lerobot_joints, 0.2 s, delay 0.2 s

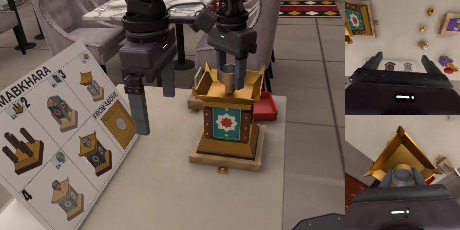R joints 121 1 -99 90 -80 30 -50, 419 76 955, 0 2 -100, 76 -65 -1, 53. L joints -28 143 31 92 -78 44 124, 495 332 1021, 0 0 -100, 0 100 0, 110. Torso joints 605. Camera 297 763 1296, 31 -79 -53, -94 -32 -8
{"right_j1.pos": 120.7, "right_j2.pos": 1.2, "right_j3.pos": -99.2, "right_j4.pos": 89.8, "right_j5.pos": -80.2, "right_j6.pos": 30.4, "right_j7.pos": -50.5, "right_grip.pos": 48, "left_j1.pos": -27.8, "left_j2.pos": 142.6, "left_j3.pos": 31.2, "left_j4.pos": 92.2, "left_j5.pos": -78.1, "left_j6.pos": 44.2, "left_j7.pos": 124.4, "left_grip.pos": 100, "t1.pos": 604.9}

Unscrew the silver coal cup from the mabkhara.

{"right_j1.pos": 124.3, "right_j2.pos": 0.4, "right_j3.pos": -103.1, "right_j4.pos": 90.5, "right_j5.pos": -75.7, "right_j6.pos": 33.9, "right_j7.pos": -85.7, "right_grip.pos": 42, "left_j1.pos": -27.8, "left_j2.pos": 142.6, "left_j3.pos": 31.2, "left_j4.pos": 92.1, "left_j5.pos": -78.0, "left_j6.pos": 44.2, "left_j7.pos": 124.4, "left_grip.pos": 100, "t1.pos": 604.9}
